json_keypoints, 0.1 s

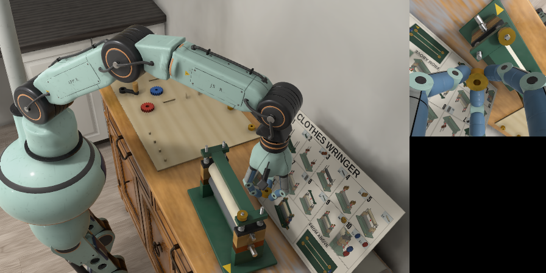R 387 -521 276, 0 1 -100, -26 96 1, 19, tips 0 -18 146, 16 8 145, -15 8 145. Base. Camera -50 -1070 1061, 33 67 -67, 90 -44 1
{"arm": {"points": [387.1, -521.9, 395.6, 391.8, -540.0, 275.4, 381.4, -502.1, 275.7], "thumb": [0.0, -18.1, 146.1], "index": [15.6, 7.9, 145.4], "middle": [-15.5, 7.9, 145.2]}, "base": [0.0, 0.0, 0.000]}

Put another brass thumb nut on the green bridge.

{"arm": {"points": [386.0, -526.0, 371.6, 389.7, -538.5, 251.7, 382.8, -514.7, 251.5], "thumb": [0.0, -6.1, 141.1], "index": [4.6, -0.1, 139.4], "middle": [-5.5, -0.1, 140.2]}}
